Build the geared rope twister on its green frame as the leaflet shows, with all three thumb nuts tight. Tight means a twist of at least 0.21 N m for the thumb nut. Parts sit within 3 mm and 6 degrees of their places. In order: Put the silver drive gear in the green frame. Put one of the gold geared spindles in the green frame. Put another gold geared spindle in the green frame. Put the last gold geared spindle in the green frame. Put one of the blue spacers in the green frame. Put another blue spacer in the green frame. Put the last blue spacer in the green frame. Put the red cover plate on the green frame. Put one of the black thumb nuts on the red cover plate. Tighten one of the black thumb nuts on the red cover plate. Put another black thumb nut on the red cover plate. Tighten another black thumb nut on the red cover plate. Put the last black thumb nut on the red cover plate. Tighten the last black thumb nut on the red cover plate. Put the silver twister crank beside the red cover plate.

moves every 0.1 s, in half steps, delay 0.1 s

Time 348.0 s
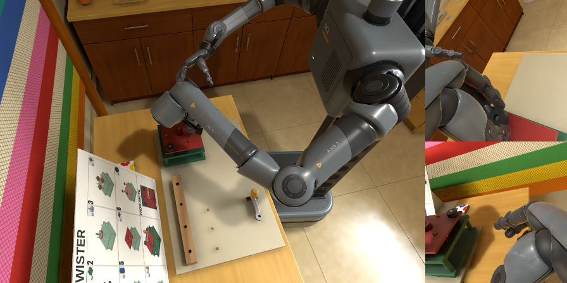C557 R487677432514561422401504486096t517487622i529606623m506607625r482607621e574638528 L487678381498600500452499412018t517470623i525435624m506436624r486458556e546640313

L499502498499538498500
L499502498500538500500
L499502498498536501500
L499502498498536501500e476478522
L499502498500538500500e474462516
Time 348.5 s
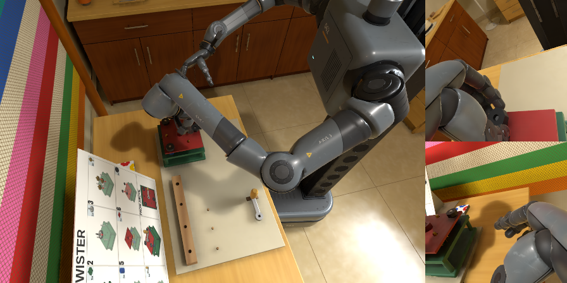C557 R487677432514561422401504486096t517487622i529606623m506607625r482607621e574639528 L486678381498600500424499435019t516470623i525435624m506435624r486458556e540636320

L499502498500538500500e474454516
L499502498498538501500e476454518
L497502499498536501500e478454521
L497502499500536500500e479456523
L499502498500538500500e481458523
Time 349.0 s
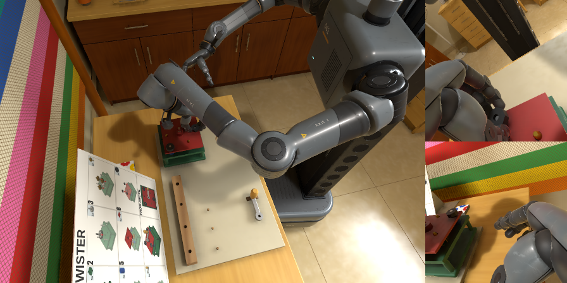C557 R487677432514561422401504486096t517487622i529606623m506607625r482607621e574638528 L487678382498600500406499465018t516470623i525435624m506435624r486458556e534624325

L499502498500538500500e483460525
L498502501500538500500e485460526
L500502500498536501500e485460528
L500502500498536501500e488462526
L498502501500538500500e490470525
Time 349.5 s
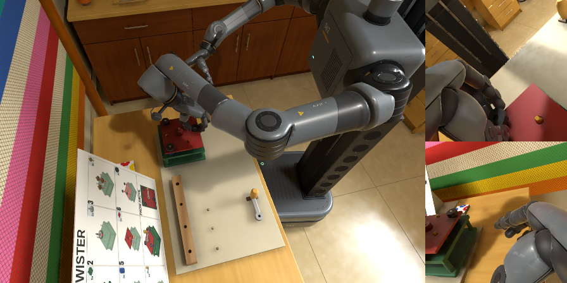C557 R487677432514561422401504486096t517487622i529606623m506607625r482607621e574638528 L487678382499600501400499500019t516470623i525435624m506435624r486458556e530613332

L498502501500538500500e490474525
L498502501500538500500
Re500498500 L498502501500536500500e495480519
L500502500500530500500e496478517
L498502501498522501500
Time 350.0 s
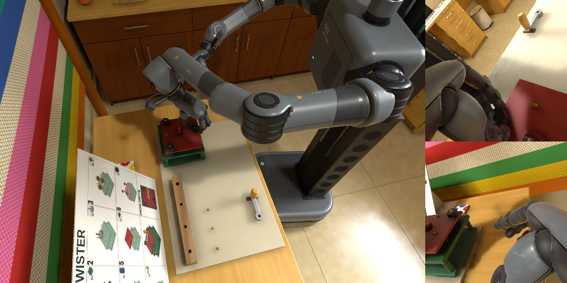C557 R487677432514561422401504486096t517487622i529606623m506607625r482607621e574638528 L487678382499600501405499532019t516470623i525435624m506435624r486458556e528607338

hold
L499502498501504502500
hold
hold
L500502500t501491498i500505499m500506498
L503502501t500497499i500502499m500502499
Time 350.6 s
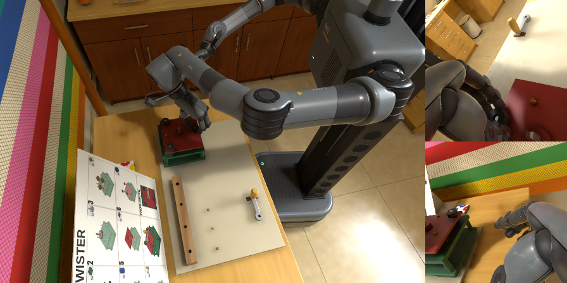C557 R487677432514561422401504486096t517487622i529606623m506607625r482607621e574638528 L487678383499600501407498538019t516470623i525435624m506435624r486458556e528607338

Lt500501500i500499500m500499500
L503502501500492500500t500501500m500498500
L503502501500456500500t500501500i500498500m500498500e503498489
L500502500500416500500t500502500i500497500m500497500
L499500498500398500500t500502500i500497500m500497500
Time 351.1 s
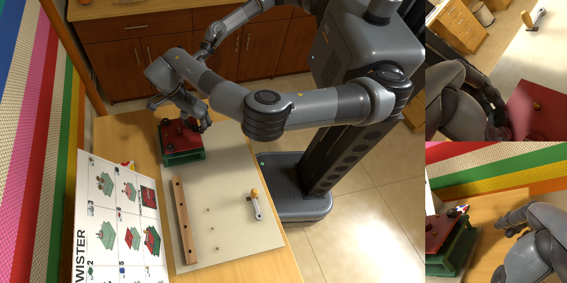C557 R487677433514561422401504486096t517487622i529606623m506607625r482607621e574639528 L487678383498600500400498507024t516473623i525433624m506433624r486458556e529607335

L501498497502394499500e522494437
L502498499502392499500t500502500i500499500m500498500r500500501
L500498500502392499500r500501505e539484422
L500498500503394501500t501502500r500502507
L500496500501394502500i500499500r500502507e554466424
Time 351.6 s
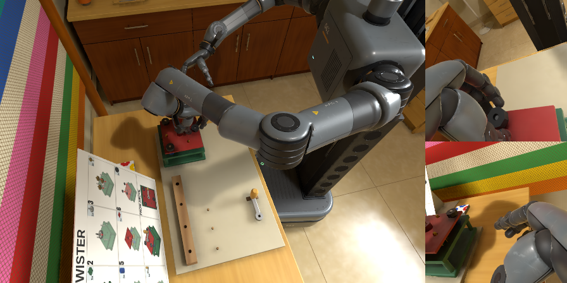C557 R487677432514561422401504486096t517487622i529606623m506607625r482607621e574639528 L486679381498600499439498421029t516476623i526430624m506430624r487459560e537604316

L500496500501394502500r500501505
L501496502503396501500r500500504e555452445
L503498501503406501500
L503498501501418502500
L501500502501430502500e524432504
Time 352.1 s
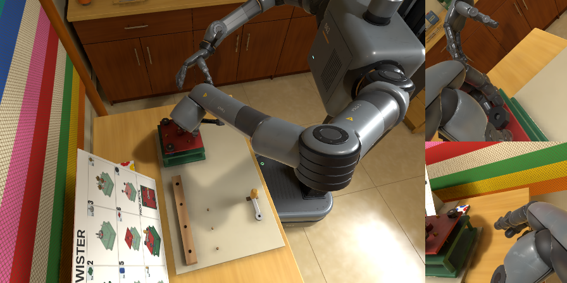C557 R487677432514561422401504486096t517487622i529606623m506607625r482607621e574638528 L487679379500600497524497403031t517477623i526429624m506430624r487460566e550591304

L499498503503444501500
L499496503501458502500
L501498502501466502500e504456521
L503500501500468500500
L506500501502466499500
